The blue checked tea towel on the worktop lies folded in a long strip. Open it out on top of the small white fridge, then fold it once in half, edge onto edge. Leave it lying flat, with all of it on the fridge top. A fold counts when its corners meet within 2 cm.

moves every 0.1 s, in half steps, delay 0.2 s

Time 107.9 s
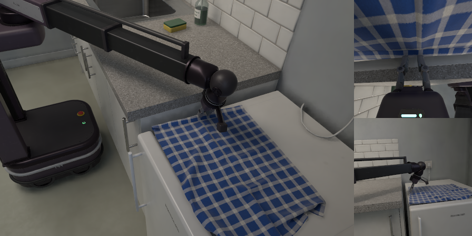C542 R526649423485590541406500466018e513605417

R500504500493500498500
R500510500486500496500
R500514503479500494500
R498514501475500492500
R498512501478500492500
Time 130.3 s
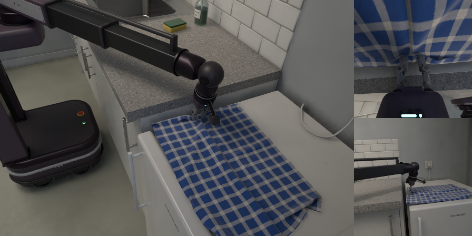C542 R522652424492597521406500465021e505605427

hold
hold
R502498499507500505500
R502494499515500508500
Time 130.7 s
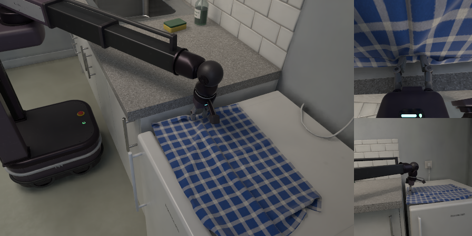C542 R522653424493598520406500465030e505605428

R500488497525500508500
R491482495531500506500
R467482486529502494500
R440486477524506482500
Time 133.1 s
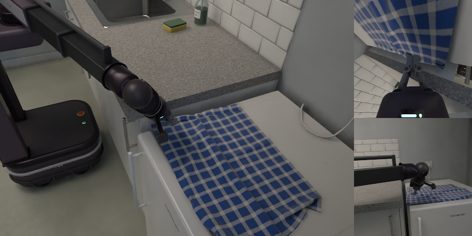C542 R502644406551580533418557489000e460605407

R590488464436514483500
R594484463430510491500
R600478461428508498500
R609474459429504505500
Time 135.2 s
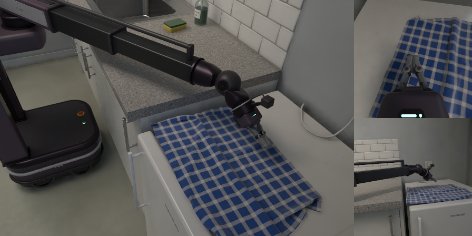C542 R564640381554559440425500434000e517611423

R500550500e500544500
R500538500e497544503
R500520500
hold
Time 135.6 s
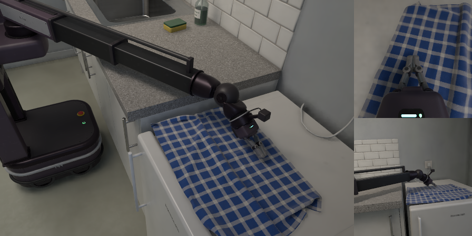C542 R564650381553560440425500434000e517621423

hold
hold
hold
R508504501
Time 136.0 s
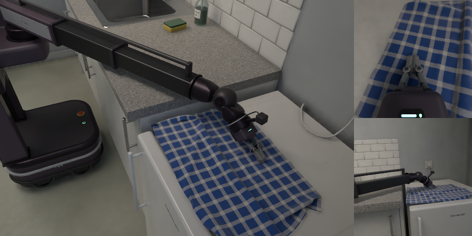C542 R564653381554558439425500434000e517624424

R515504503501498502500
R525504502501496502500
R534504503501494502500
R537504503501494502500
R534504503501494502500
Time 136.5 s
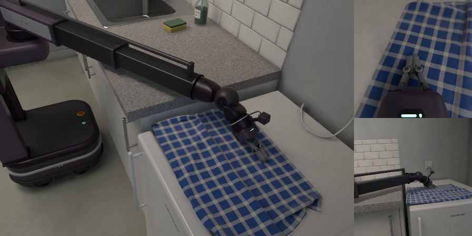C542 R567653381555558440426500433000e519625423

R528504503501494502500
R523504502
R516504500501498502500
hold
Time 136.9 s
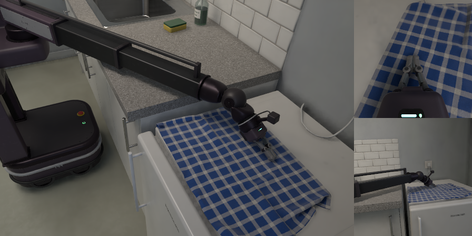C542 R573653382557558442429500429000e524625423

hold
hold
R503500500
R503488500e503482497
R503470500e502468499
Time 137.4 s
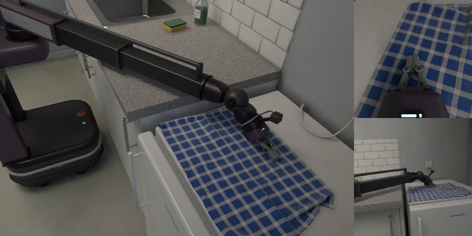C542 R574653382558558443430500429000e525625423

R500450500e500458500
R500442500e497454503
R500444500e498454501
R500446500e498456501
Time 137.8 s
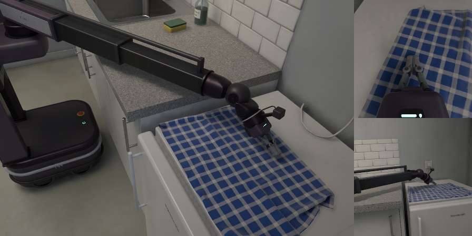C542 R575647382558558443430500429000e525619423

R500452500e502456499
R500462500e503456495
R500478500e502474496
hold
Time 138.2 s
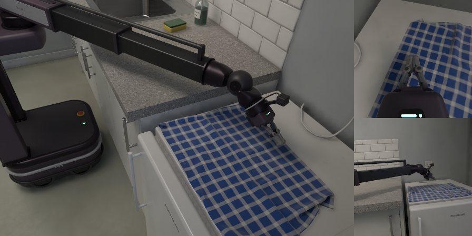C542 R575637382558558443430500429000e525608423

hold
hold
R500500500
R498500501
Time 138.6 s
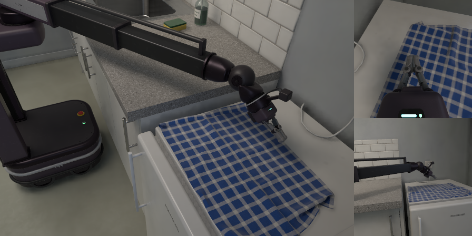C542 R575634382557559443430500429000e525605423

R485504513511504494500
R463508528524510488500
R436516545540516482500
R416526562556520480500
R409534568565518485500
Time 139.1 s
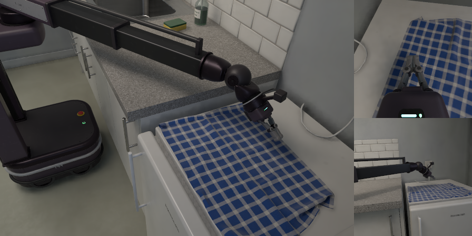C542 R571635385558561446428508432000e522605424

R410538567570516491518
R421538558572510500500
R430532548572506508500
R440524540571502514500
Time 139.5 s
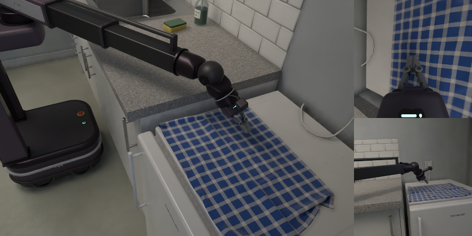C542 R553641399560574469422543454000e503605428

R444516539569498518500
R445508540566494523500
R445500543559490527500
R449504542543482537500
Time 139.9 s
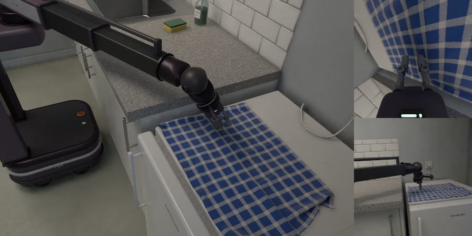C542 R539646408553585509417553482018e493605419

R456510541526476546500
R469516538509470552500
R477512532502468553500
R485506523499470545500
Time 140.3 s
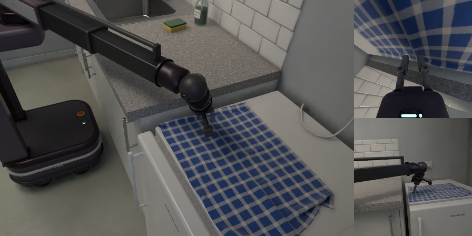C542 R528647417527587541407535487018e495605413

R492500515497476534500
R496498508497486518500
hold
R501500502501498502500
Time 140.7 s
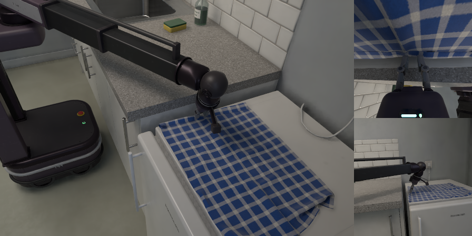C542 R524649423491590543405505468018e508605416

hold
hold
R500502497496500501500
R499506496492498499500
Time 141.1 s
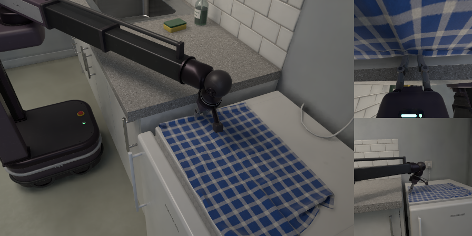C542 R524649423487590542406503466018e509605417

R499510493486498499500
R499512493482500497500
R499512496479500494500
R497510500479500494500
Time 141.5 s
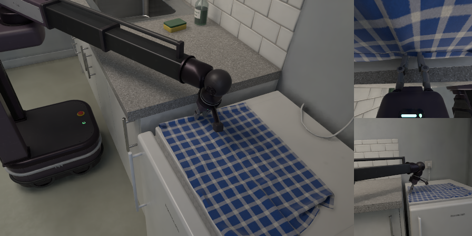C542 R523650422487592537406501465018e509605418

R498508501482500494500
R500506500486500496500
R500502500
hold
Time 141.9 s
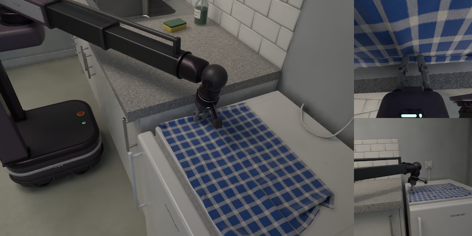C542 R523652422491597524406500465018e507605424

R500502500499500498491
R500502500499500498491
R502502499500500500491
R502502499501500502495
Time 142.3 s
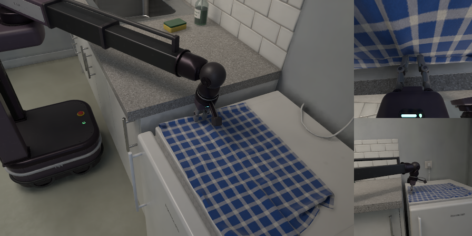C542 R523652422492598520406500465017e506605426

R502502499501500502495
R502502499500500500500
hold
hold
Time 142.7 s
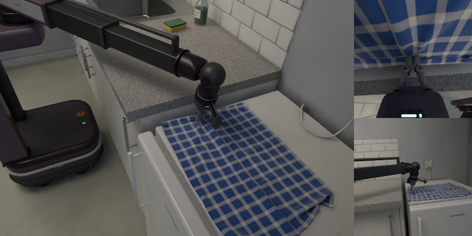C542 R523653422492598520406500465002e506605426

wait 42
R502500499503500500500
R502498499508500504500
R502494499516500507500
R502488499523500509500
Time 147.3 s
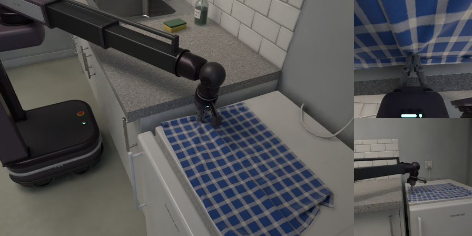C542 R523653422492598520406500465002e506605426

R502484496526500510500
R502486496522500508500
R502488499515500506500
R501494502508500504500
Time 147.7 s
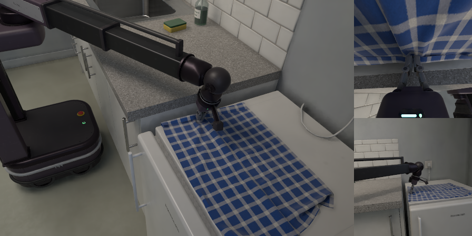C542 R523650422486593534407499464002e509605419

R500498500
hold
hold
hold
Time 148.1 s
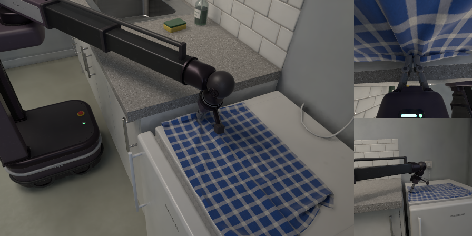C542 R523649421484590541407499464002e511605416

R498500501503502495500
R498498501508504488500
R496494501513506481500
R494492502515506477500
R490490513512506480500
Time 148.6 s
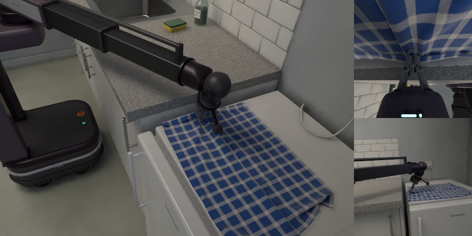C542 R523649422490589544406506466002e509605415

R488492526508504488500
R487498534500500503500
R488506533490496516500
R492514528481496518500
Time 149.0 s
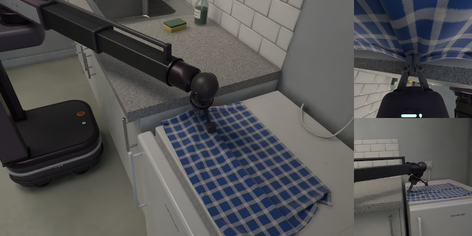C542 R521647425501586551406519470002e501605414

R494518518475496513500
R496514511476496509500
R501510507483498504500
R501506502490500501500
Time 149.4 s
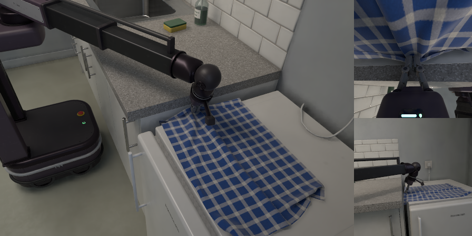C542 R519650430490592538406504466002e503605424

R500502500496500501500
hold
hold
hold
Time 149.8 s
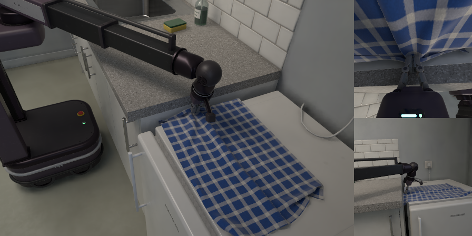C542 R519651431489594532406500465002e504605429

R499498498505506491500
R497498497507512481500
R496494495510520468500
R496488495511524457500
R496484495504524452500
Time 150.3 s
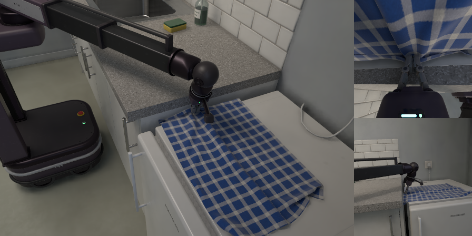C542 R519651430496594535405507469002e500605427

R495484497494522453500
R497490503477518460500
R498494504460516468500
R498492504452514470500
